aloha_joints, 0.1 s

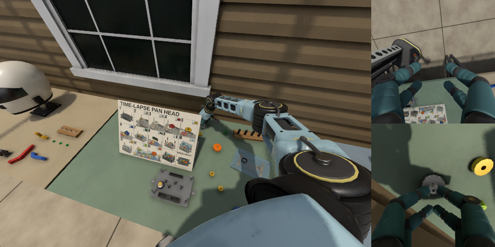R joints 60 49 -82 51 -92 51 77, 583 -432 29, 26 6 -96, -22 98 0, 9, tips 19 -12 130, 19 13 131, -19 7 129, -19 -7 129. L joints 96 120 -68 126 -75 113 44, 236 472 372, 0 0 -100, 82 57 0, 40, tips 19 28 131, 19 -28 131, -19 -28 131, -19 27 131. Torso joints 797. Base. Head -30 48. Camera 121 -39 676, 58 -33 -74, -50 -87 0
[1.670, 2.092, -1.180, 2.203, -1.316, 1.976, 0.765, 0.36, 0.019, 0.028, 0.131, 0.019, -0.028, 0.131, -0.019, -0.028, 0.131, -0.019, 0.027, 0.131, 1.043, 0.853, -1.423, 0.883, -1.613, 0.889, 1.342, 0.08, 0.019, -0.012, 0.130, 0.019, 0.013, 0.131, -0.019, 0.007, 0.129, -0.019, -0.007, 0.129, 0.797, 0.000, 0.000, 0.000, -0.524, 0.838]

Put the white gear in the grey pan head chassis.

[1.670, 2.093, -1.180, 2.204, -1.316, 1.976, 0.764, 0.36, 0.019, 0.028, 0.131, 0.019, -0.028, 0.131, -0.019, -0.028, 0.131, -0.019, 0.029, 0.131, 1.065, 0.943, -1.426, 1.033, -1.634, 0.917, 1.400, 0.00, 0.019, -0.008, 0.129, 0.019, 0.006, 0.128, -0.019, 0.005, 0.128, -0.019, -0.004, 0.128, 0.797, 0.000, 0.000, 0.000, -0.523, 0.838]
